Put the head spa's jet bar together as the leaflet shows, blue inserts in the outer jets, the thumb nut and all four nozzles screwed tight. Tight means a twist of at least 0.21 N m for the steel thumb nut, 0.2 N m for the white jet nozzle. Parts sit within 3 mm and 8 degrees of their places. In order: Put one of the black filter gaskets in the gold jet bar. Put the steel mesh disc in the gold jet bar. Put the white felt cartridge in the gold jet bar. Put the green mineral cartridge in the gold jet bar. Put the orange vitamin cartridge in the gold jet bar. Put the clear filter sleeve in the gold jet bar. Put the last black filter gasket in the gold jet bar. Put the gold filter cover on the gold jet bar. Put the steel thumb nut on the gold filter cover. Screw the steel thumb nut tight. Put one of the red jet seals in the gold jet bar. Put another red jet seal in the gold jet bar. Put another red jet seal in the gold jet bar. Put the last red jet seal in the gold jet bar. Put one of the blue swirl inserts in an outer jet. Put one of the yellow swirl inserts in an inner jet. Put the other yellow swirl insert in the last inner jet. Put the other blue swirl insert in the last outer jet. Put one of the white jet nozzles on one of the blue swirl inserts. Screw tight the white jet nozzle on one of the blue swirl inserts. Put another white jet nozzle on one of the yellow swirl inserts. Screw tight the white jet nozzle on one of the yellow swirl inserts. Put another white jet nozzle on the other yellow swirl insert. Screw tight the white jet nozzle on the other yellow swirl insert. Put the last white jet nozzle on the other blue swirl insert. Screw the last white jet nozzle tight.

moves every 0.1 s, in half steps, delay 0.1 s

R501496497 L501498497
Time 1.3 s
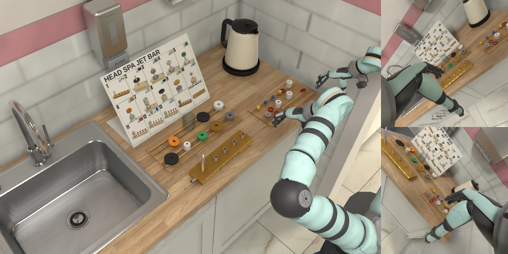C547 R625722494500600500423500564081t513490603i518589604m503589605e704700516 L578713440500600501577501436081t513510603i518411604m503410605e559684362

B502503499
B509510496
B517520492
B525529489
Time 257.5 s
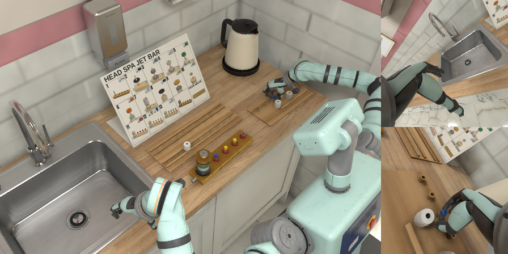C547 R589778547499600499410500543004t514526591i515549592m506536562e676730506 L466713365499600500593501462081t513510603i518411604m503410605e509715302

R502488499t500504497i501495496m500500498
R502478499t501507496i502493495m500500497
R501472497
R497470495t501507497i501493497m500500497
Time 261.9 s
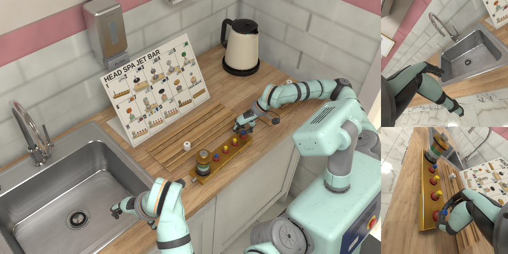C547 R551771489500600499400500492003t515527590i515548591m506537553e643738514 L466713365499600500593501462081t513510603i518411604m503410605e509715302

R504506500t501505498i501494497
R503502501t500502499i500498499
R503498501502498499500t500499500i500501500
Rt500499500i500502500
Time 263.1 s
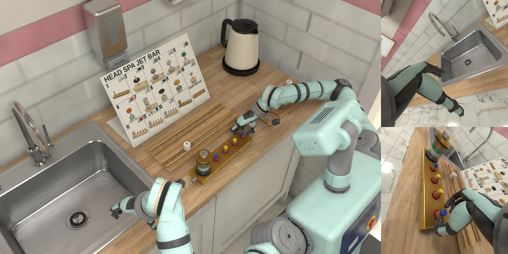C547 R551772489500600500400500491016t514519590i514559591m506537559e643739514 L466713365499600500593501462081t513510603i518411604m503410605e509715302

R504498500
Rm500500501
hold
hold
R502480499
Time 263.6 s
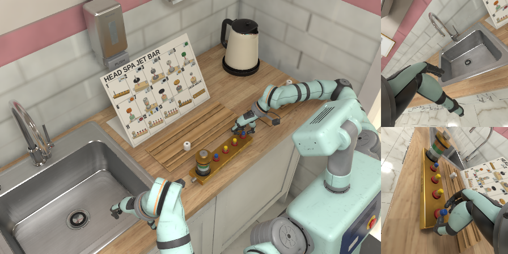C547 R551772489500600500400500491015t514520590i514559591m505537562e643739514 L466713365499600500593501462081t513510603i518411604m503410605e509715302

R503466501
R503474501
hold
hold
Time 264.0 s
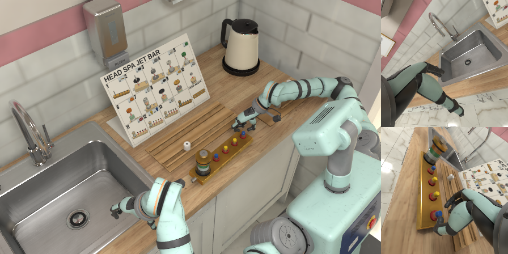C547 R551768489500600500400500491015t514520590i514559591m505537562e643736514 L466713365499600500593501462081t513510603i518411604m503410605e509715302

hold
Rt500500501i500501502m500500501
Rt500495507i500507509m500501510
Rt500484513i501518513m499512529
Rt499475512i503525510m499531539
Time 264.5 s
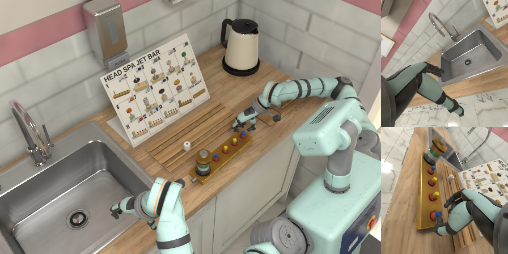C547 R551768489500600500400500491020t514517594i514564598m505536568e643736514 L466713365499600500593501462081t513510603i518411604m503410605e509715302

Rt499475506i505521504m500549532
Ri505511500m501538515
Rt499493499i504504499m501524502
Rm501511499
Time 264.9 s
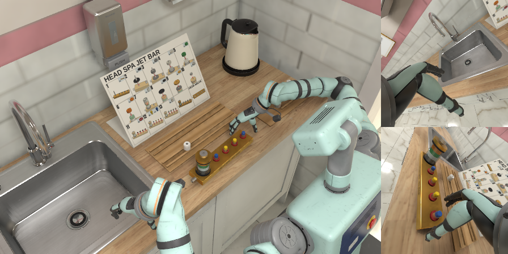C547 R551768489500600500400500491081t513491604i519588605m505582606e643736514 L466713365499600500593501462081t513510603i518411604m503410605e509715302

hold
Ri500501500
R494488497t500501500i500497501m500499500
R480470493t500505502i499494502m500497500
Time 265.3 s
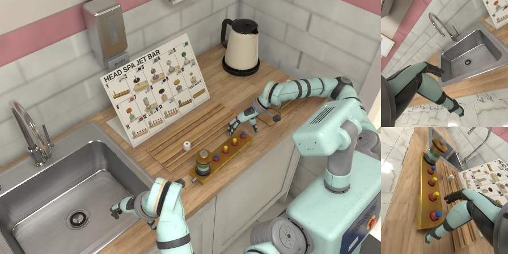C547 R550767489500600499400500491081t513490603i520589604m505589605e642736514 L466713365499600500593501462081t513510603i518411604m503410605e509715302

R459458489t500501501i500495501m500498500
R440458483t500506501i500492500m500494500
R425462480t500510500i500489500m500489500
R413470480t500513500i500490500m500488500
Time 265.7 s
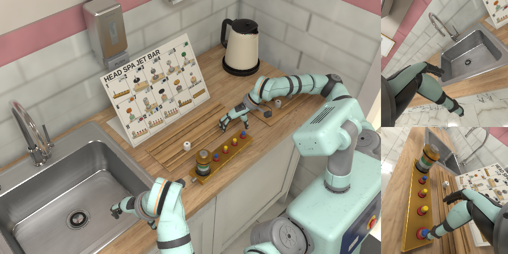C547 R540760487500600499400500491075t513495605i520580606m505584605e632732514 L466713365499600500593501462081t513510603i518411604m503410605e509715302

R409480480t500511500i500489500m500488500
R406490480t500510500i500497500m500489500
R407502477t500506500i500497500m500495500
R409516478t500504500i500497500m500496500
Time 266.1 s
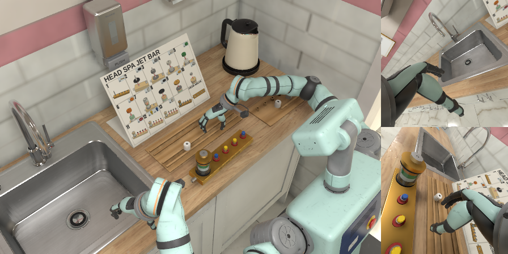C547 R516757481501600499400501491047t513510605i520570606m505569605e607730506 L466713365499600500593501462081t513510603i518411604m503410605e509715302

R418524480t500502500i500498500
R427528481t500507499i500496499m500496499
R447528487t500501500i500499500m500499500
R468524493t500506499i500496499m500496499
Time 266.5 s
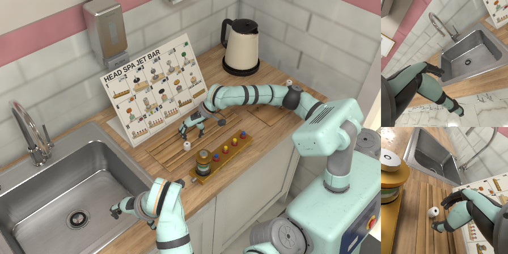C547 R500763477501600499400501491039t513514604i520566605m505566605e593733497 L466713365499600500593501462081t513510603i518411604m503410605e509715302

R486516499t500498500i500501500m500501500
R497506502i500501500m500501500
R502500499
hold
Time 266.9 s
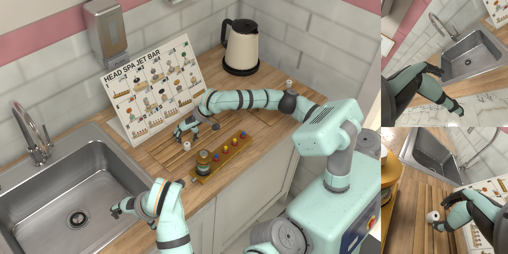C547 R497766477500600499400500491041t513513604i520567605m505567605e591735496 L466713365499600500593501462081t513510603i518411604m503410605e509715302

hold
hold
hold
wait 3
R503514501
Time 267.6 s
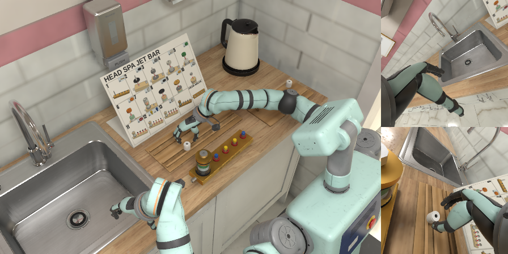C547 R497766477500600500400500491042t513513604i520567605m505567605e591735496 L466713365499600500593501462081t513510603i518411604m503410605e509715302

R502530499
R502534499
R502530499t500503500i500497500m500498500
R503516501t500508500i500492500m500492500
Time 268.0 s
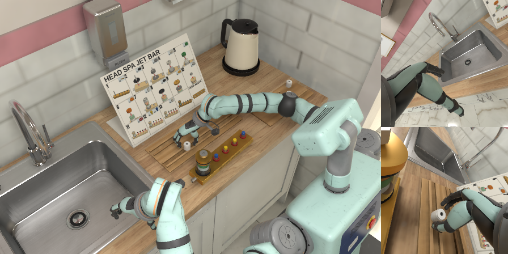C547 R497773477500600499400500491041t513513604i520567605m505567605e591738496 L466713365499600500593501462081t513510603i518411604m503410605e509715302

Rt500512500i500488500m500488500
Rt500503500i500497500m500496500
R502496499t500505499i500498499m500498499
Rt501509498i499496499m500496499
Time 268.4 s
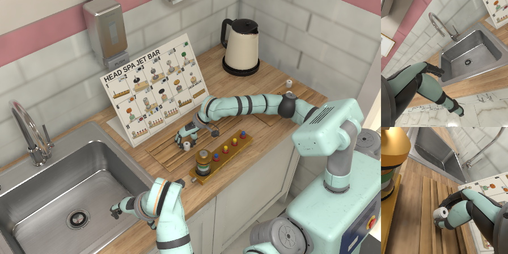C547 R497774477500600500400500491025t513521604i520558605m505558605e591740496 L466713365499600500593501462081t513510603i518411604m503410605e509715302

Rt501514497i499493499m500494498
Rt501509498m500495499
Rt500509498
R504494500500502500500t500511497i500493498m500495498
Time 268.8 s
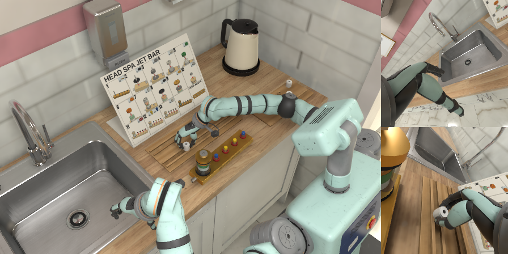C547 R497774477500600500400500491020t513524604i520557605m505557605e591740495 L466713365499600500593501462081t513510603i518411604m503410605e509715302

R504480500500504500500t501512497m500494498
R504460500500506500500t501513496i499492498m500493498
R505440497500516500500t502514496
R509430495500526500500
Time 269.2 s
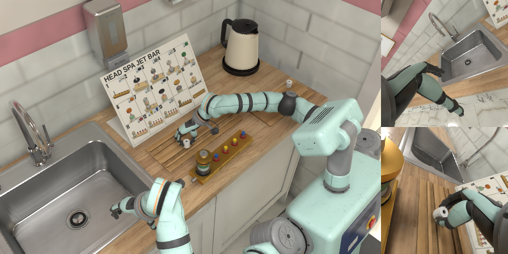C547 R497769477500600499400500496019t513524604i520556605m505556605e591737496 L466713365499600500593501462081t513510603i518411604m503410605e509715302

R519444489500532500500t502515496i499492498
R531464485500534500500
R538480486500536500500
R540492482500536500500
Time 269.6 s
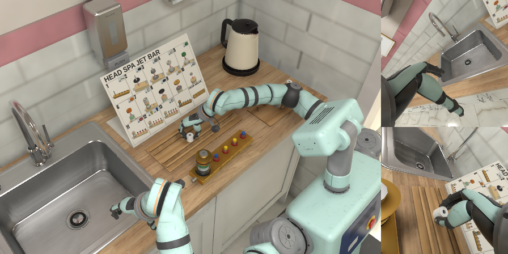C547 R501759475500600500402500521019t513525604i520556605m505556605e592728497 L466713365499600500593501462081t513510603i518411604m503410605e509715302

R538496478500536500500
R540498477500536500500
R541496475499536498500
R542494476499536498500
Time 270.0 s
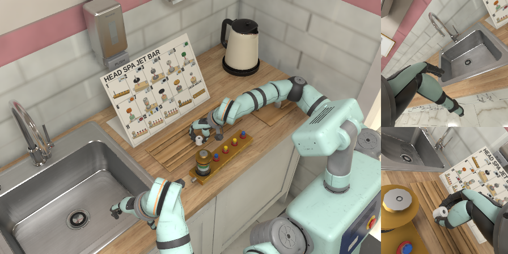C547 R511758469499600500413499550019t513525604i520556605m505556605e595719498 L466713365499600500593501462081t513510603i518411604m503410605e509715302

R542494476499536498500
R539494476499536498500
R539496476500538500500
R537498477500536500500
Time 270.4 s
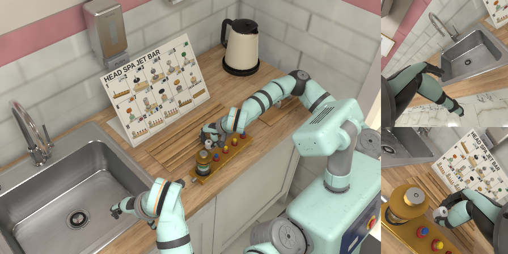C547 R518758465499600500428500570019t513525604i520556605m505556605e595713496 L466713365499600500593501462081t513510603i518411604m503410605e509715302

R530502481499528498500
R523506485499518498500
R517512493499510498500
R509516500
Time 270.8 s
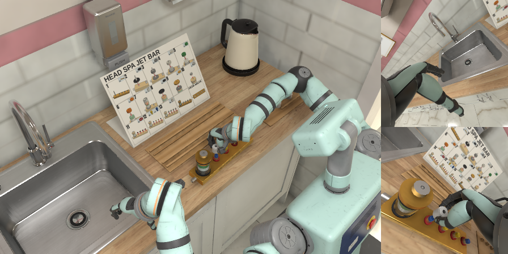C547 R524760461499600500443500582019t513525604i520556605m505556605e594705492 L466713365499600500593501462081t513510603i518411604m503410605e509715302

R504510500
hold
hold
hold
R503496501
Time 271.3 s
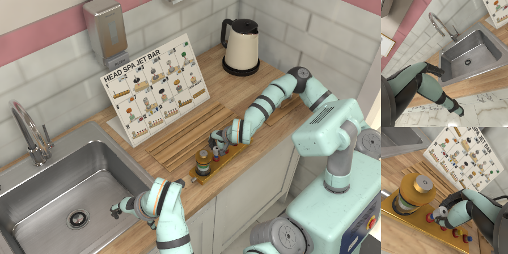C547 R524762461500600499443500582019t513525604i520556605m505556605e593706492 L466713365499600500593501462081t513510603i518411604m503410605e509715302

hold
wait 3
R503508498505500504500
R505518497508500509500
R507520496510500510500
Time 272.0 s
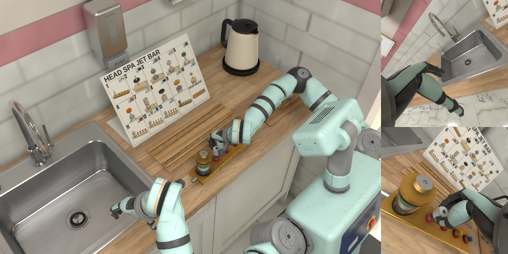C547 R524763461498600501443499582019t513525604i520556605m505556605e593706492 L466713365499600500593501462081t513510603i518411604m503410605e509715302

R507516496513500511500
R504512495
R503510496
R501506502
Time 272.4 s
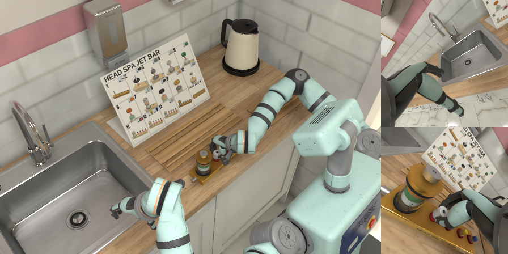C547 R525767461492599508444489582019t513525604i520556605m505556605e592707491 L466713365499600500593501462081t513510603i518411604m503410605e509715302

R501500506
R500498504496500497500
R499498503493500495500
R500500504490500494500
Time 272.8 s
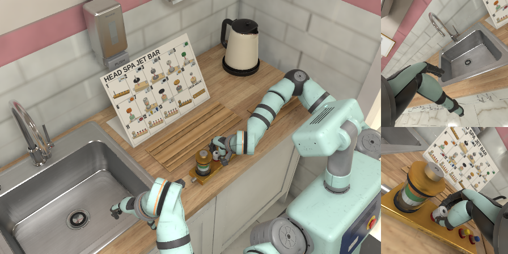C547 R524768461493600507444490582019t513525604i520556605m505556605e592708491 L466713365499600501593501462081t513510603i518411604m503410605e509715302

R500504504489500492500
hold
hold
hold
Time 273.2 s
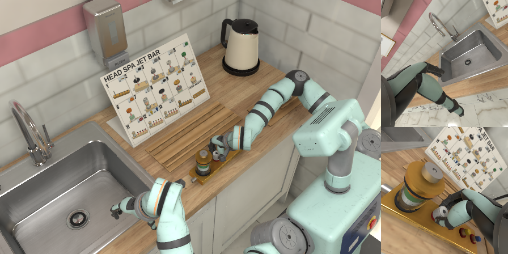C547 R524769461497600500443498582018t513525604i520556605m505555604e592710493 L466713365499600501593501462081t513510603i518411604m503410605e509715302

R503504501500524500500t503514496
R502504499500546500500
R499502498500554500500e466474452
R500502500500552500500t502511497i499494499m500497499
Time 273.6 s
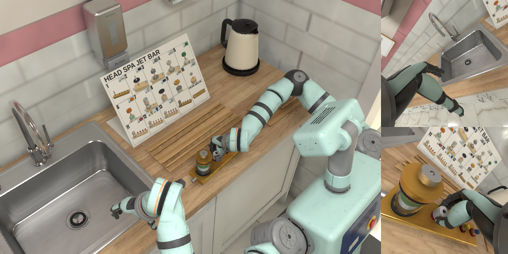C547 R524769461497600501463498593018t513524604i520556605m505555604e588705486 L466713365499600500593501462081t513510603i518411604m503410605e509715302

R500502500500532500500t501504500i500498500m500499500
R501500502t501500500i500501500m500501500
R500498504498502497500t501499500i500502500m500501500
R499494503498494497500t501499500i500503500m500502500
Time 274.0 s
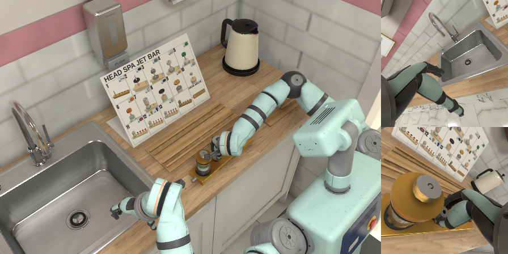C547 R524769461498600501481499598021t512522605i521556605m505556605e586702482 L466713365499600500593501462081t513510603i518411604m503410605e509715302

R500494500499460498500t501499500i500503500m500503500
R503496501499424498500t502496500i500504500m500505500
R504496503500408500500t502495499
R504498500498404501500t501496500e554588575
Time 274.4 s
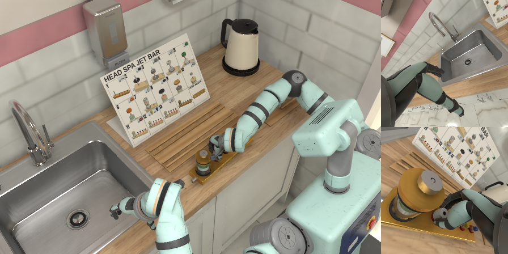C547 R523768461500600500453500588027t512520605i521560605m505559605e590707489 L466713365499600501593501462081t513510603i518411604m503410605e509715302

R504498500498406501500t500498500m500501501
R504498500499406503500
R502496499498404501500
R502496499498412501500t499504500i500497500m500497500
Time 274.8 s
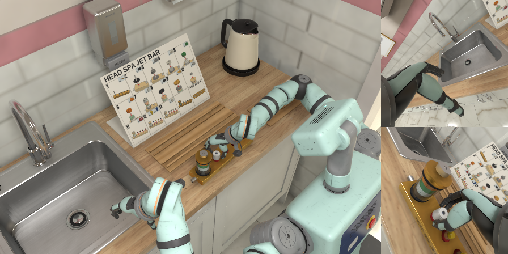C547 R524768461500600500406500535033t513516605i520562605m505562605e602725503 L466713365499600501593501462081t513510603i518411604m503410605e509715302

R503498501499446503500t500506500i500495500m500494500
R503500501498480501500t500506500
Rt500505500i499495500m500495500
R502498499t500502500i499499500m500499500
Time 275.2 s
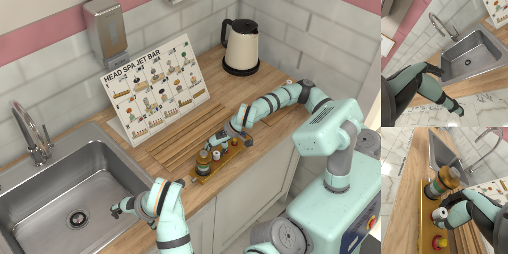C547 R524768461500600499400500492025t513520605i520557605m505557606e607733506 L466713365499600500593501462081t513510603i518411604m503410605e509715302

Rt500506498i499498499m500498498
Rt501511497i499496499m500496498
R503498501500506500500t501513497i500495499m500495498
R502496499500540500500t501513497i500495499
R502496499500576500500t501513496
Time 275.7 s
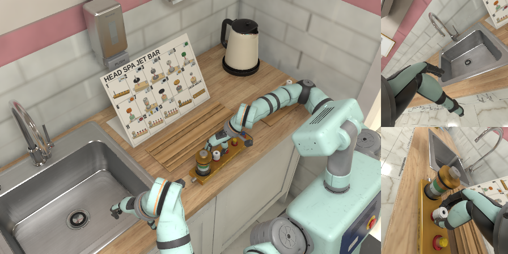C547 R524769461501600499400501498020t513522604i520555605m506555604e606730506 L466713365499600500593501462081t513510603i518411604m503410605e509715302

R502496499501592502500
R500496500503596501500t502513496
R500496500502596499500
R498494501500598500500
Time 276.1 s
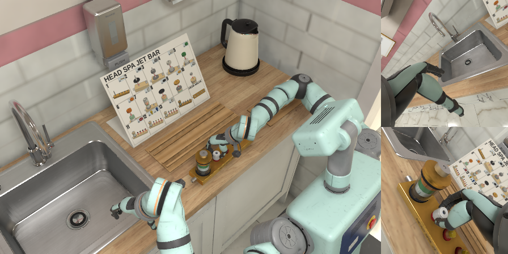C547 R524769461500600499416500555020t511522604i520554605m506555605e598720500 L466713365499600500593501462081t513510603i518411604m503410605e509715302

R498494501501598502500
R501494502503590501500t503510498i499497499m500496499
R501494502502554499500t501504500i500499500m500499500
R501494502502512499500t500499500i500501500m500501500
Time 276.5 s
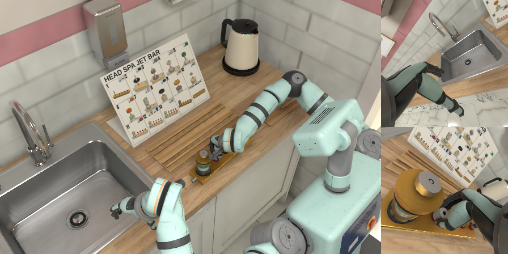C547 R523768461499600499473500596020t511522604i520554605m506555605e587704484 L466713365499600500593501462081t513510603i518411604m503410605e509715302

R503496501500462500500i500502500e515532535
R503496501500424500500t501498499i500503500m500502499
R504498500500410500500t500498500i500504500m500502500
R504498500498406501500t500497500i500505500m500504500
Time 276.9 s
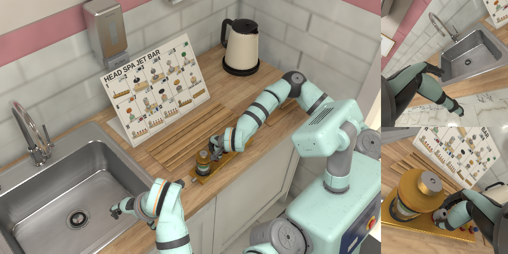C547 R523768461500600500453500588024t511519604i520555605m506556605e590709490 L466713365499600500593501462081t513510603i518411604m503410605e509715302

R504498500498404501500i500504500m500504500
R504498500500404500500i500503500m500504500
R504498500500404500500t501500500i500502500
R504498500498410501500t501504501i500499501m500498501
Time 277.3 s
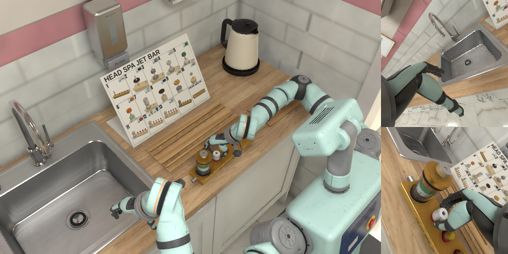C547 R524768461501600500406501535031t511517604i520560605m506561605e601725503 L466713365499600501593501462081t513510603i518411604m503410605e509715302

R503498501497444504500t501505500i500496500m500496500
R504498503499480503500t501505500i500496500m500496500
Rt501505500i500495500m500495500
Rt500502500i500498500m500498500
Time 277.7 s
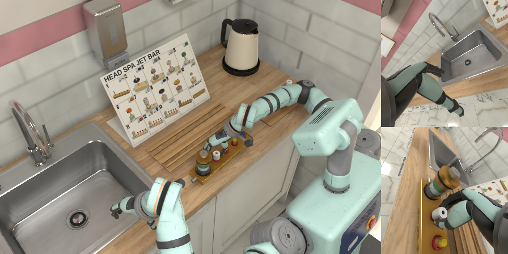C547 R524768462500600500400500492025t512520604i520558605m506558605e607733506 L466713365499600500593501462081t513510603i518411604m503410605e509715302

R502498499t501505499
Rt501510497i499496499m500497498
R503498501498506501500t502515496i499494499m499495498
R502498499500540500500t501514496i499494498
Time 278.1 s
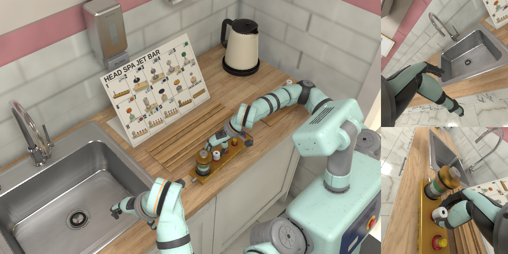C547 R524768462500600499400500494020t513523604i520556605m505556604e607733507 L466713365499600500593501462081t513510603i518411604m503410605e509715302

R501498497499578498500t501514496i499493498m500494498
R501498497500594500500t502514496i499492498e456446470
R500496500501596502500t504514496
R499498498500596500500m500496499
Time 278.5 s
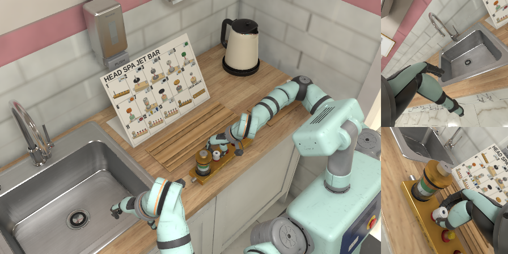C547 R524769461500600499412501548018t510524604i520555605m505554604e601725503 L466713365499600500593501462081t513510603i518411604m503410605e509715302

R499498498502596499500i499494498
R500498500502596499500
R498496501503590501500t505511497i499496499m500497499
R498496501503556501500t502504500i500499500m500499500
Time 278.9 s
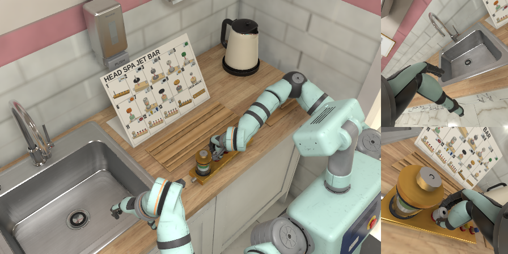C547 R524769461500600499466501594018t509523604i520554605m505554604e589709489 L466713365499600500593501462081t513510603i518411604m503410605e509715302

R501496502502512499500t501500500i500501500m500501500
R501496502500462500500t501499500i500502500m500501500
R501496502498424501500t501499500i500502500m500502500
R504496500500410500500t501498500i500503500m500502500e548578576
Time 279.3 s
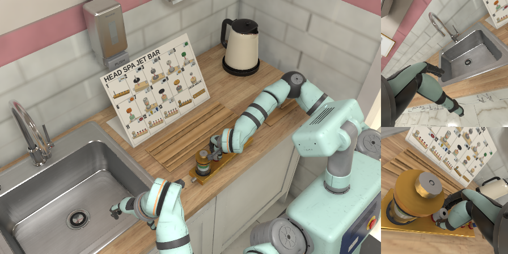C547 R523768461500600499453501588024t509520604i520556605m505556605e590709490 L466713365499600500593501462081t513510603i518411604m503410605e509715302

R504496500501406502500t501497500i500505500m500505500
R504498500498404501500t502496500
R504498500498404501500t503497500i500503500m500504500
R504498500499404503500t503499500
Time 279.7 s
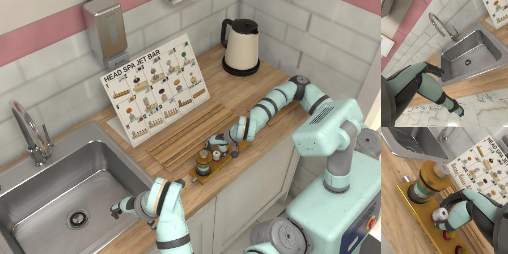C547 R524768461501600499410501543031t510517604i520561605m505560605e599723501 L466713365499600501593501462081t513510603i518411604m503410605e509715302

R503496501499410503500t502505500i500498500m500498500
R501496502499444503500t501506500i500496500m500496500
R503498501498480501500
Rt500499500i500496500m500496500
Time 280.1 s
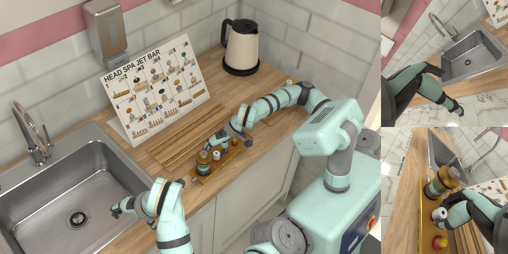C547 R524768461500600499400500493026t513520604i520559605m505559605e607734506 L466713365499600500593501462081t513510603i518411604m503410605e509715302

Rt500499500i500496501m500496501
R503498501t499500500i500499501m500499501
Rt500506499i500499500m500499500
Rt501512497i499497498m500497498
Rt502516496i499494498m500495498
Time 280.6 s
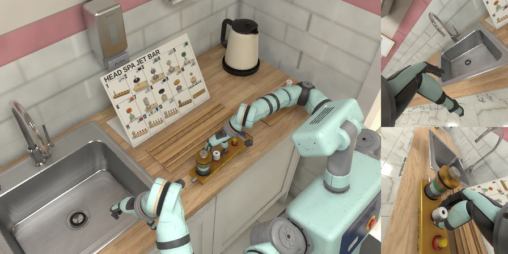C547 R524768461500600499400500492023t512520604i520556606m505556605e607735506 L466713365499600500593501462081t513510603i518411604m503410605e509715302

R502496499500522500500t501512497i499495498m500496498
R502496499502560499500t501512497i499494498m500496498
R501496497502586499500t502513497m500495498
R501496497500594500500t502514496i499493498
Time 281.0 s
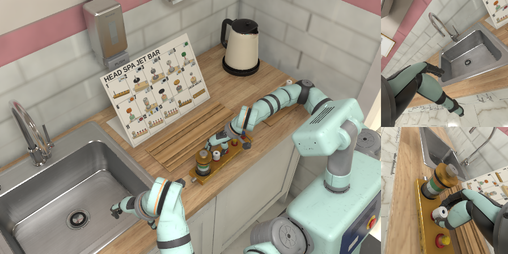C547 R524769462501600499401501513019t512523604i520555605m505554604e605731505 L466713365499600500593501462081t513510603i518411604m503410605e509715302

R499496498501596502500
R500496500503596501500i500494499
R500496500503596501500
R498496501502596499500
